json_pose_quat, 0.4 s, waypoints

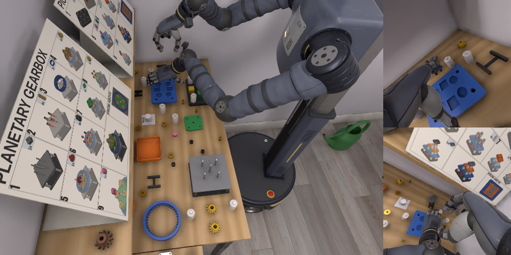R 550 -39 1102, 0 0 -100, 100 0 0, 40, tips 15 19 124, 24 74 126, 6 74 125, -10 40 66, -21 39 59. L 582 -91 856, 2 -12 -99, -100 -5 -2, 96, tips 15 33 110, 21 -126 111, 4 -127 112, -12 -127 108, -30 -122 87. Base. Camera 399 740 1710, 3 -56 -83, -99 -10 3
{"right": {"position": [0.550, -0.039, 1.102], "rotation": [0.001, 0.707, 0.708, 0.000], "gripper": 0.040, "thumb": [0.015, 0.019, 0.124], "index": [0.024, 0.074, 0.126], "middle": [0.006, 0.074, 0.125], "ring": [-0.010, 0.040, 0.066], "little": [-0.021, 0.039, 0.059]}, "left": {"position": [0.582, -0.091, 0.856], "rotation": [0.034, 0.722, -0.689, 0.050], "gripper": 0.096, "thumb": [0.015, 0.033, 0.110], "index": [0.021, -0.126, 0.111], "middle": [0.004, -0.127, 0.112], "ring": [-0.012, -0.127, 0.108], "little": [-0.030, -0.122, 0.087]}, "base": [0.000, 0.000, 0.000]}

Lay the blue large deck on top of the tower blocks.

{"right": {"position": [0.550, -0.039, 1.101], "little": [-0.021, 0.040, 0.059]}, "left": {"position": [0.599, -0.082, 0.837], "rotation": [0.030, 0.778, -0.625, 0.061], "thumb": [0.015, 0.032, 0.110], "index": [0.021, -0.125, 0.111], "middle": [0.004, -0.126, 0.111], "little": [-0.029, -0.122, 0.087]}}
